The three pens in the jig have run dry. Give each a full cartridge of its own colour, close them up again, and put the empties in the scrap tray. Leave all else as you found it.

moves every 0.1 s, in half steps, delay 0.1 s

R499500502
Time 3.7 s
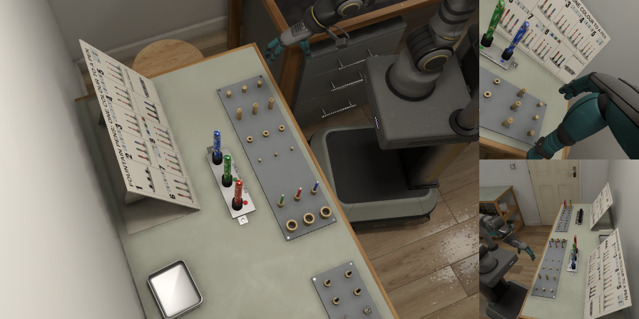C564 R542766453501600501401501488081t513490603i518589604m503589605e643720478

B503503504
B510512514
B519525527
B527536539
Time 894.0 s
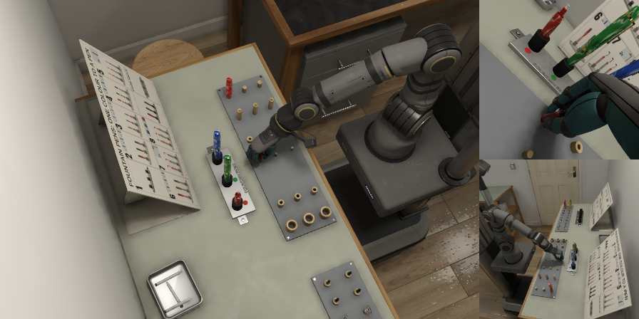C564 R527814406501600501408501462006t513529605i518548606m503548606e617731434

Rt500508497i499491497m500498498
hold
Rt501508497m501497498
hold
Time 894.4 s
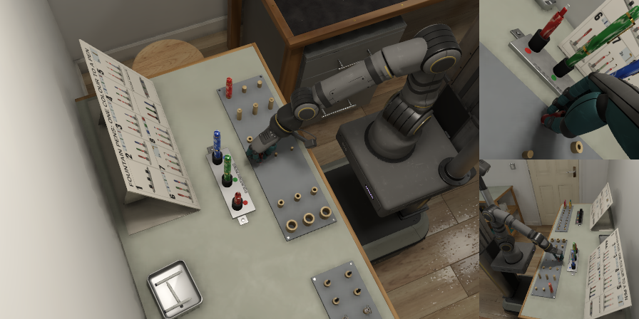C564 R527814406501600501408501462004t513530604i518545605m503548605e617731434

hold
R499498502t500508498
R500494500m500496499
R500488500t500509497
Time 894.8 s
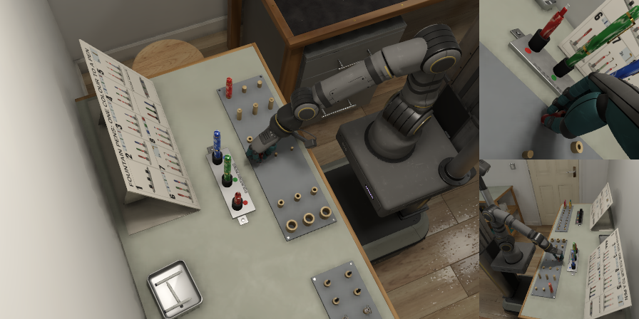C564 R527814406501600501408501462004t513530604i518545605m504548605e617731434

R500482500t501511496i499492497m500495498
R500478500
R498474499
R499470498502494501500t501510497
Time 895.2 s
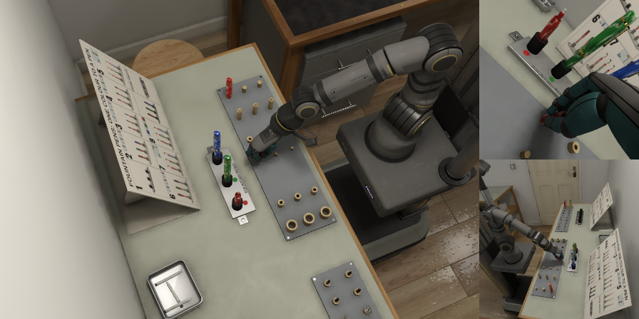C564 R527812406501600501408501462003t513530604i518544605m503548605e618731435

R499466491500486500500
R496458484500474500500
R494450477500466500500
R494444471500460500500
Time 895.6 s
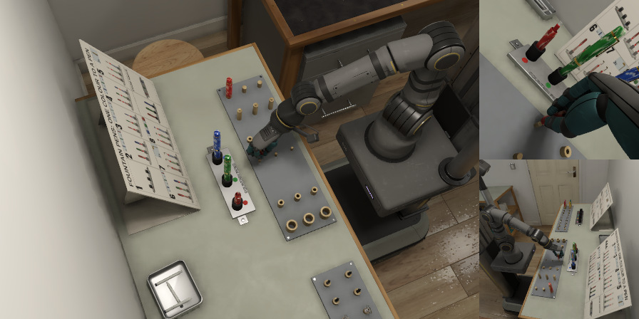C564 R527807405500600501410501456003t513530604i517544605m503548605e620731436

R493446467500456500500
R491452462500454500500
R486460456498452499500
R483466453498452499500i500495498m500494497
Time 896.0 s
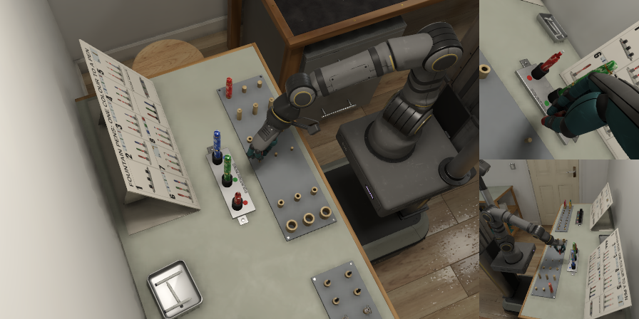C564 R526798400500600502422501437003t513530604i517543605m503548605e618731435

R484468451498450499500t501509497i500496499m500495498
R482468450500450500500t501507498i500498499
R482470450500450500500t500507498e453514448
R480470450500452500500
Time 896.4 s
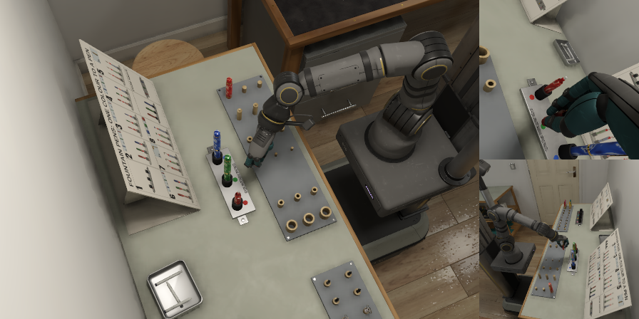C564 R524793393500600501442501419002t513531604i518543605m503548605e612732429

R480470448498452499500
R479470452498452499500
R478476456498452499500t500508497i499496499
R474484461500452500500t500510497i499495499m501494497
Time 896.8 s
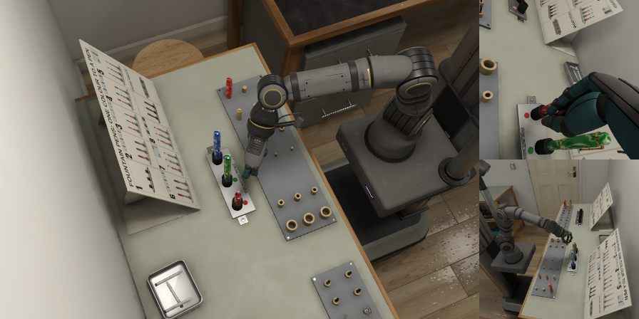C564 R520788385500600501465501406002t513531604i518544605m503548605e603735421

R469492463500452500500
R467498465500450500500t500508497
R466502469498452499500t500510497i500496498
R470504474498458499500t500510496
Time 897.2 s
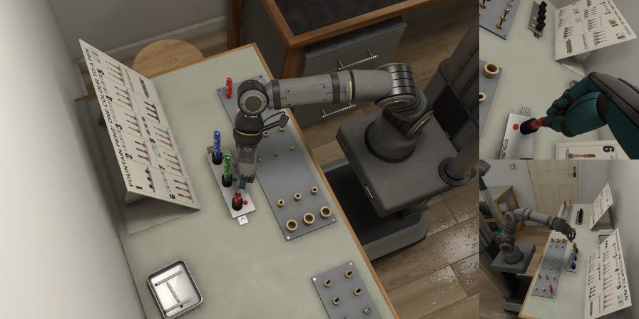C564 R516786378499600502491502400002t513531604i517542605m503548605e592741415

R477506480498466499500t500511496i500496498m500493496
R485508487m500492497
R490510493t499506498i500499500m501493497
hold
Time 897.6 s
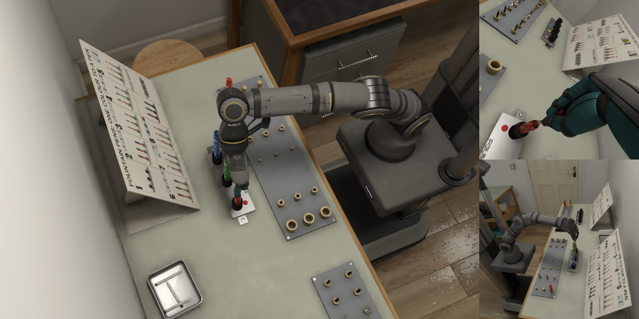C564 R512787375500600501511501401000t514532604i518542604m503548605e582749413

Rm501493497
hold
R500500500
hold
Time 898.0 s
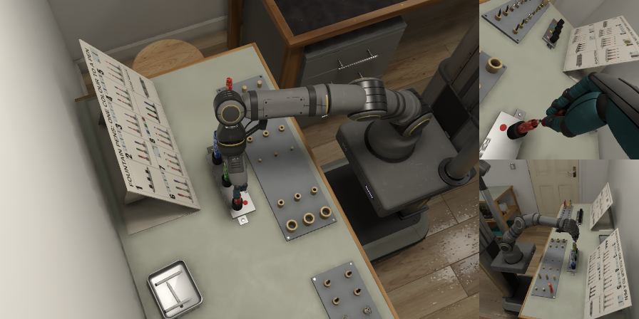C564 R511788374500600501513501401001t513531604i518542605m503548606e581750413

R500500500500498500500
hold
hold
hold
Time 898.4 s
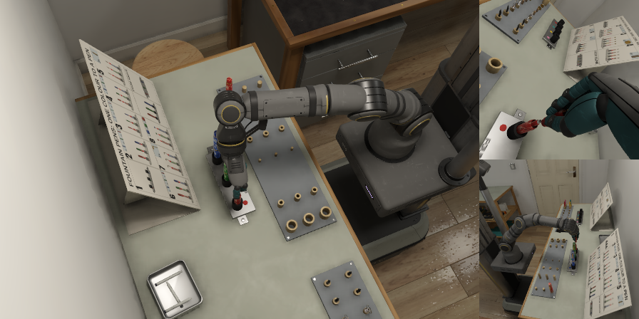C564 R511788374499600501513501401001t513531604i518542605m503548606e581750413

hold
R503498505492500500500
R506498506485500500500
R508498507
hold
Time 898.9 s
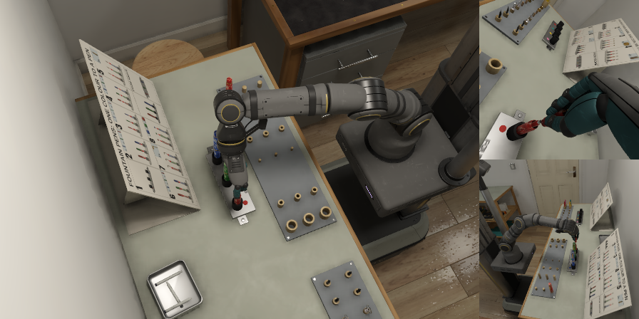C564 R512788374500600498513498401001t513531604i518542605m503548606e582750413

R503504503496500499500
R500508500
R499512502
R499514502t498506498m501493496
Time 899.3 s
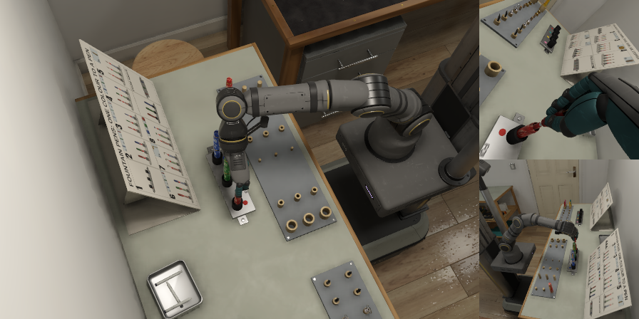C564 R512788374500600494513494401001t513531604i518542605m503548606e583748414

R499514502
R499512502
R499512502
R499512502
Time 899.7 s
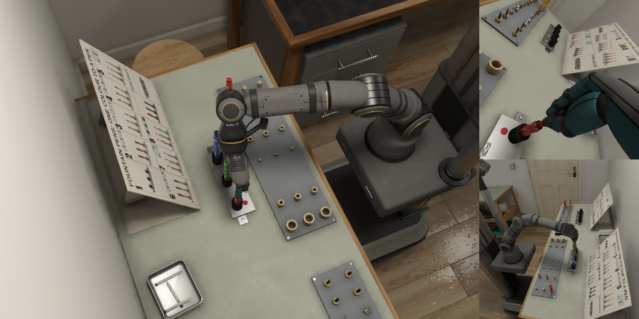C564 R512791375500600494513494401001t513531604i518542605m504548605e583748414

hold
R500506500
R500502500
hold
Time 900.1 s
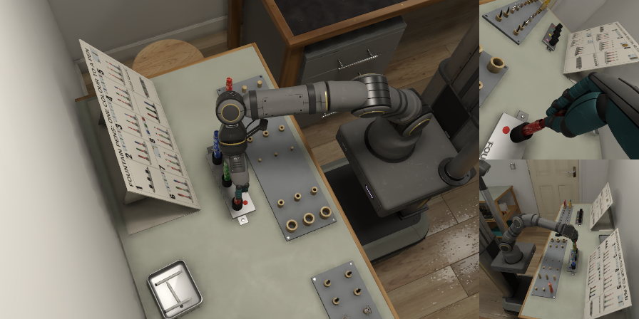C564 R512792375500600494513494401002t513531604i518542605m504548605e583748414

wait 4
R498500499
R498502499
R498504499
R500506500
R500506500
